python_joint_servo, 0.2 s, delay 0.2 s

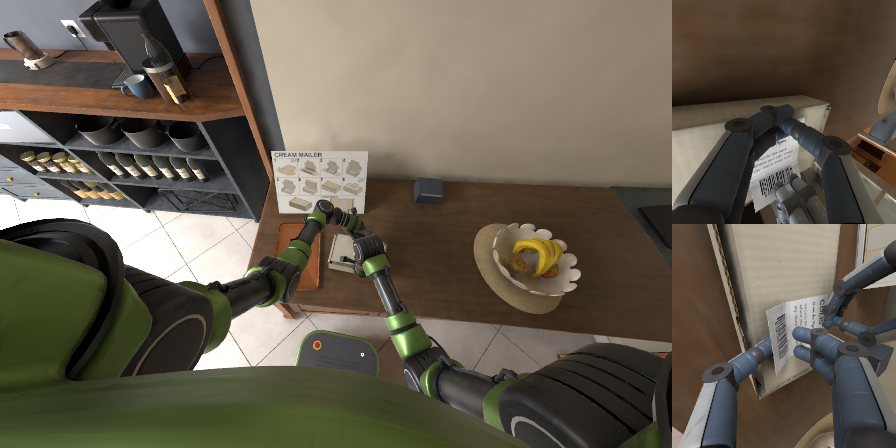R joints -31 -2 97 5 -103 32, 459 -32 94, 52 -1 -85, 85 -1 52, 17, tips 0 -17 146, 12 18 146, -12 18 146. L joints -9 21 52 75 -78 76, 561 -30 78, -1 -53 -85, -1 -85 53, 0, tips 0 2 143, 12 2 146, -12 3 145. Torso joints 790. Base. Camera 102 13 950, 50 9 -86, 18 -98 0
right.servo_j([-0.535, -0.030, 1.701, 0.079, -1.796, 0.559])
right.gripper.move(0.017)
right.move_thumb(0.000, -0.017, 0.146)
right.move_index(0.012, 0.018, 0.146)
right.move_middle(-0.012, 0.018, 0.146)
left.servo_j([-0.150, 0.367, 0.912, 1.304, -1.361, 1.327])
left.gripper.move(0.000)
left.move_thumb(0.000, 0.002, 0.143)
left.move_index(0.012, 0.002, 0.146)
left.move_middle(-0.012, 0.003, 0.145)
torso.move(0.790)
base.move(0.000, 0.000, 0.000)

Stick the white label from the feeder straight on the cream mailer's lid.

right.servo_j([-0.755, -0.249, 1.697, -0.127, -1.324, 0.785])
right.gripper.move(0.020)
right.move_thumb(0.000, -0.019, 0.145)
left.servo_j([-0.150, 0.376, 0.889, 1.303, -1.355, 1.314])
left.move_thumb(0.000, 0.001, 0.143)
left.move_index(0.012, 0.004, 0.145)
